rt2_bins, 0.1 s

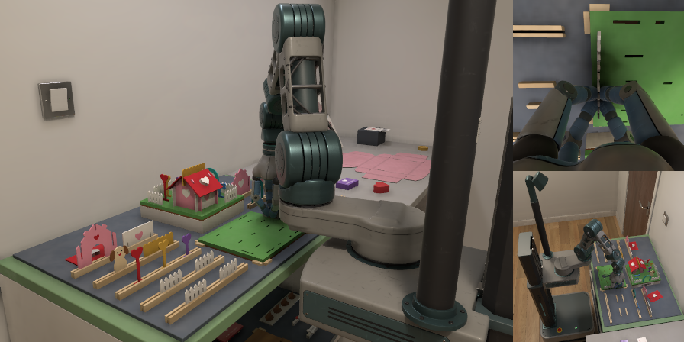R 431 -175 45, 0 3 -100, 71 71 2, 5, tips 0 -12 157, 12 0 157, 0 12 157, -12 0 156. Base. Camera -152 761 470, 54 -80 -27, -83 -56 0

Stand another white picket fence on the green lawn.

0 128 128 128 128 128 128 237 128 126 128 130 128 128 128 130 128 126 128 128 128 128 128
